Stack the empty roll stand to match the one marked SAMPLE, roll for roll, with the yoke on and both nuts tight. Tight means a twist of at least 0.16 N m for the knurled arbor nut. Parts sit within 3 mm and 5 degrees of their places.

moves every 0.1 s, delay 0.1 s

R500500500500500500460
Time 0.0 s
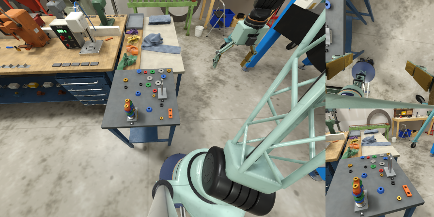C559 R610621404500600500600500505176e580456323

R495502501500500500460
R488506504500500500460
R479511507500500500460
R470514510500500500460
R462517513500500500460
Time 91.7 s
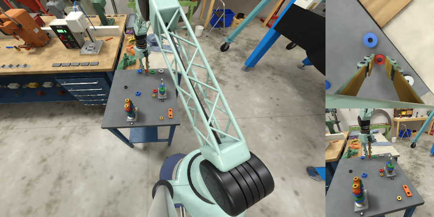C559 R461686477500600501574499567037e497531388

R523473466499511500500
R525472463498513499500
R525472463497514499500
R525473463496514499500
R525473463497514499500
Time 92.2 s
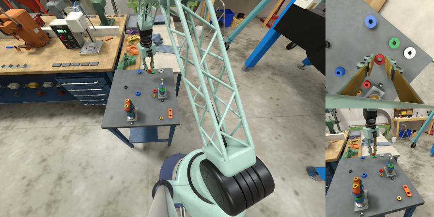C559 R473672459499600503587499550037e504509377

R524473462497514499500
R524472462497513499500
R525472462497513499500
R525472463497514499500
R525474464497513499500
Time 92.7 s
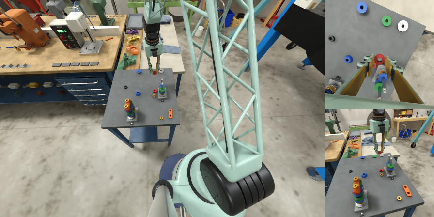C559 R486657438499600503597500525037e513487362

R525476466497512499500
R523480468497511499500
R519485471497509499500
R515494477497505498500
R512501482
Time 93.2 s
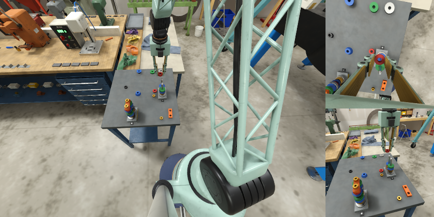C559 R499646419499600502600501505037e522470346

R507506489498501499500
R503507496
R501505499
hold
hold
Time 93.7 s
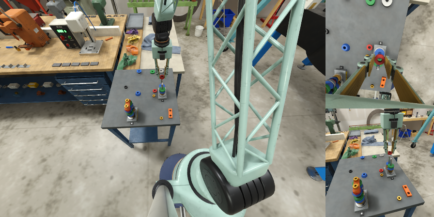C559 R501648415500600500600500504037e523471346

hold
R499503501
R499506501
R499509501
R499509500
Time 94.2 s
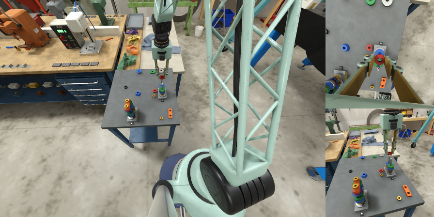C559 R500650416500600500600500504037e522471347

R500509499
R500509499
R500511500
R500514501
R499520501
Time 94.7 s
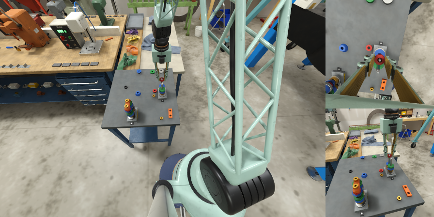C559 R500657415501600500600499504037e521475352

R499525500
R499528500
R499526500
R499521500
R499516501
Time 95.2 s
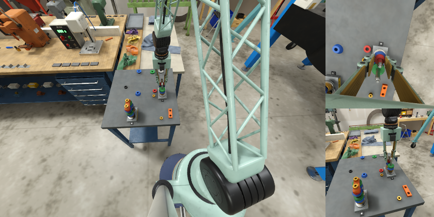C559 R500669415500600500600500504037e518482358

R499509500
R500505500500500500515
R499502500500500501510
hold
hold
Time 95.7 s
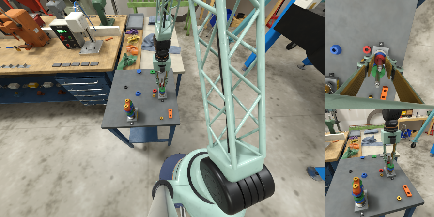C559 R500672416500600500600501504043e518484361

R501500500
hold
hold
hold
R500491500
R500482500
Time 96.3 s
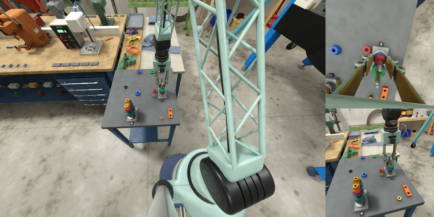C559 R500672415500600500600500504047e518484361

R500471500
R500464500
R498460500
R493461501
R479468504
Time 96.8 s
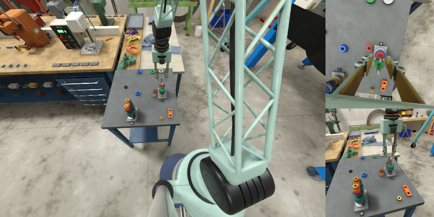C559 R500654416500600501600500504047e521474351

R465475506
R454486507
R450496508
R448507509500500500500
R448516508
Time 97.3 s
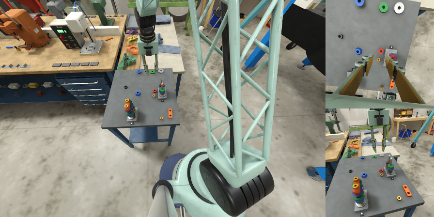C559 R478644420501600500600499504047e512473345

R450522508
R452525508
R453527508
R453528508
R453528507
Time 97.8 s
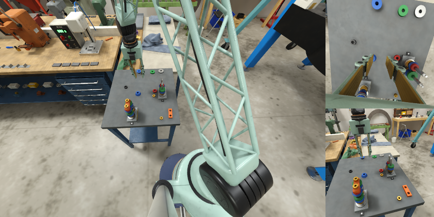C559 R452657424502600499600498504047e494486353

R453528507
R454528507
R454528507501500502503
R458528506501500502503
R463527505502500502503
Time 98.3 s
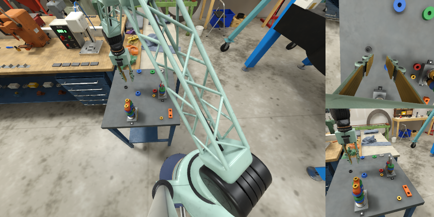C559 R424673429502600499600498504050e474508360

R472524505502500502496
R479521504
R487517503
R494513501
R498506500
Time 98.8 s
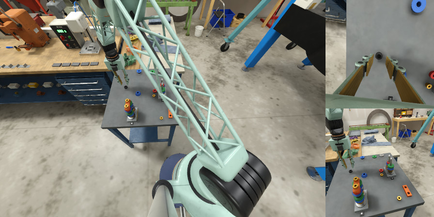C559 R414682430502600499600498504046e467517362

hold
hold
hold
R500509500
R500518500
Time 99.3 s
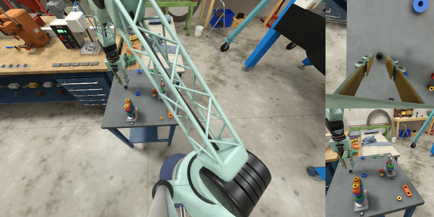C559 R414684431500600500600500504046e466519363

R500522500
R500518500
R499513500
R499510500
R500505500
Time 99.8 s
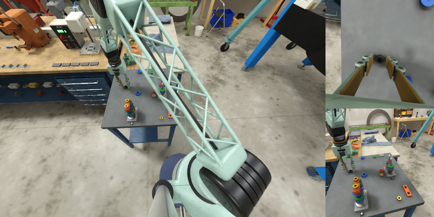C559 R414693430501600500600499504046e464524365

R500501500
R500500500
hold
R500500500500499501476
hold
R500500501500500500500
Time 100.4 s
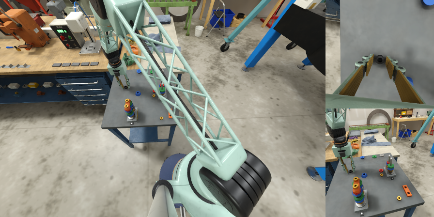C559 R414694430500600500600500505042e464524365

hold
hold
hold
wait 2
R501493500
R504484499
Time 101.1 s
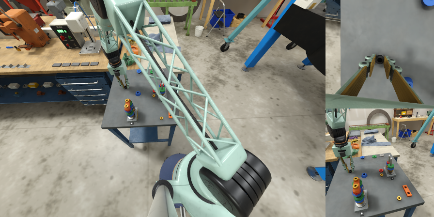C559 R414694431500600500600500505031e465524365

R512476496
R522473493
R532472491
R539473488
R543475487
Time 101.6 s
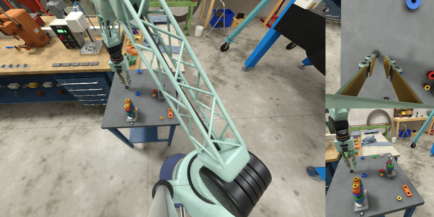C559 R423682428499600502600501505026e472511361

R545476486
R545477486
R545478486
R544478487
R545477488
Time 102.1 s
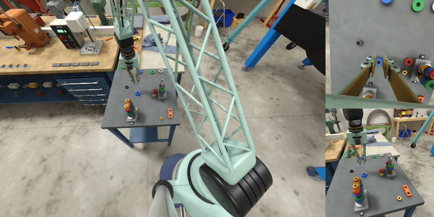C559 R447669420498600502600502505022e488492355

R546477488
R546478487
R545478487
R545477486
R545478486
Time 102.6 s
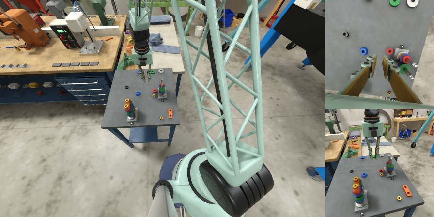C559 R472656413498600502600502505022e505477348

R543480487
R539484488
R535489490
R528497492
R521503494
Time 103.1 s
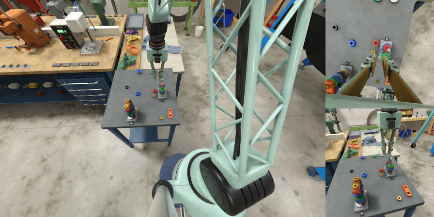C559 R495646406498600502600502505022e520466339

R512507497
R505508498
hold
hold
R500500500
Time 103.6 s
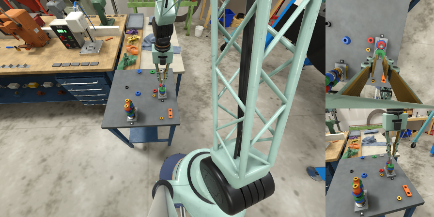C559 R501649404499600500600501505022e523466340

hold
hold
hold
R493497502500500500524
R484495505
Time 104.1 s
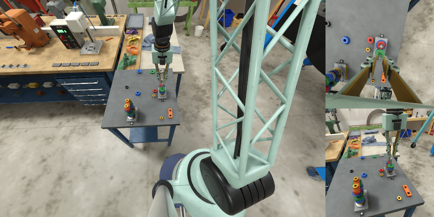C559 R501649404500600500600500505022e523467341

R474493507
R467493511
R458496513
R452500515
R451507515
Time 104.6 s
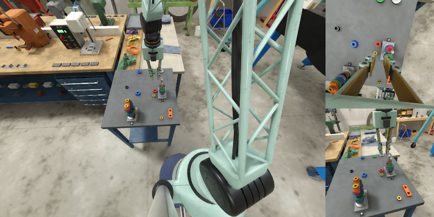C559 R485645409501600500600499505037e514469341

R452514514
R453520514
R455524514
R457525514
R457526514
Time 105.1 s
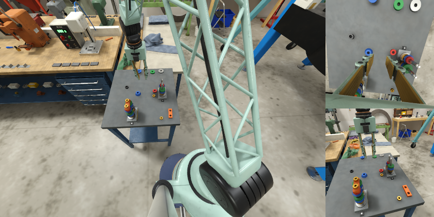C559 R459653417502600499600498505046e497481349

R456526513
R456527513
R457527513
R458528514
R461527513
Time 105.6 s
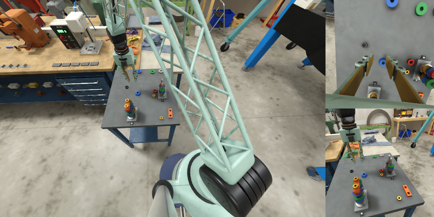C559 R435668424502600499600498505046e480499357

R466525510
R475523508
R482520506
R490515504
R496510502
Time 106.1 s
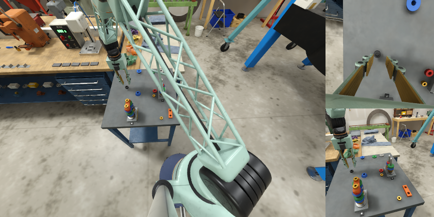C559 R418681429502600499600498505046e469515362

R499506502
R500502501
hold
hold
R499508500
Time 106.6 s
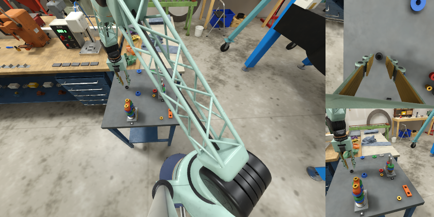C559 R417684430500600500600500505046e468517363

R498516500
R498520500
R499517500
R500513500
R500509500
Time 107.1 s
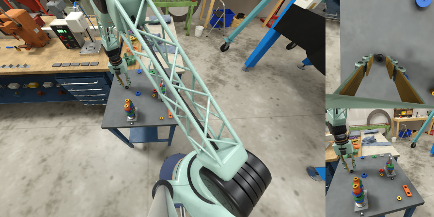C559 R416691430500600500600500505046e466522365

hold
R500502500
hold
R500500500500500500476
hold
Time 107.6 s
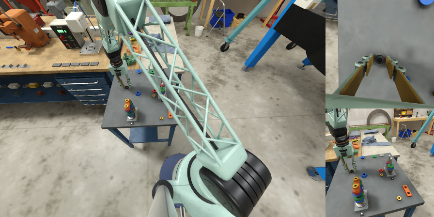C559 R416694430500600500600500505046e466523365

R500500500
hold
hold
hold
hold
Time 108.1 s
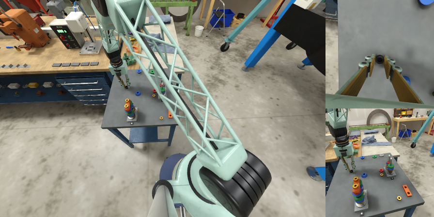C559 R416694430500600500600500505031e466523365

hold
R502493500
R505485499
R515479495
R526477492
R535475489
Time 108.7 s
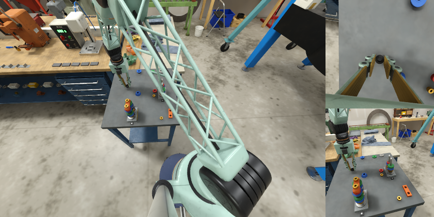C559 R423686428499600501600500505031e471514363

R539472488
R542472487
R543473487
R544475487
R544475488
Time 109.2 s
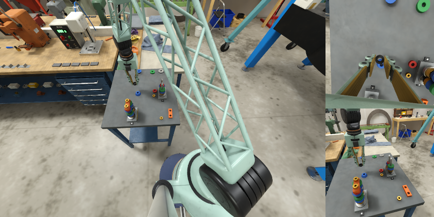C559 R446671421498600502600502505031e487494357

R543475488
R542474488
R543475488
R543475488
R543475488
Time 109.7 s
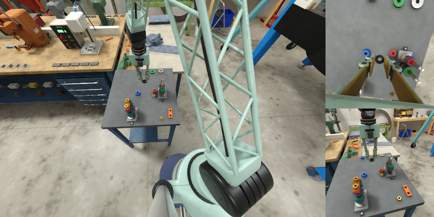C559 R470657414498600502600502505031e503479349

R543474487
R542475487
R541478487
R538484488
R534491489
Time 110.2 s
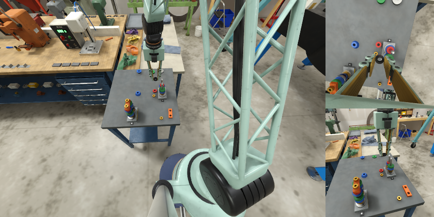C559 R490645407498600501600502505031e517468340

R526502492
R517510495
R509511498
R504509499
R501505500
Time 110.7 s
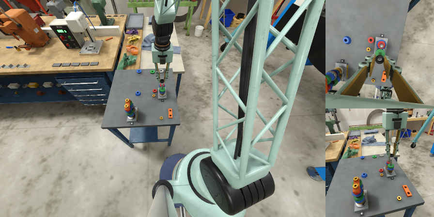C559 R501648404500600500600500505031e523466340

hold
hold
R499502500
R499506500
R499509501
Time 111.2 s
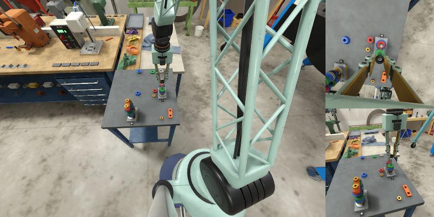C559 R501649404500600500600500505031e522467341

R500509501
R500509500
R500510500
R500514500
R500518501
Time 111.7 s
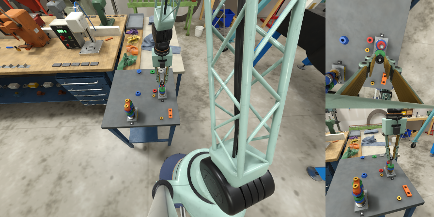C559 R501655404500600500600500505031e521470345

R500523501
R500525500
R500521500
R500514500
R500507500
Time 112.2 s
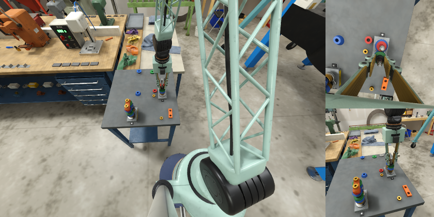C559 R501667404500600500600500505031e518477353

R500503500500500500515
R500501500500500500510
hold
R500500500
hold
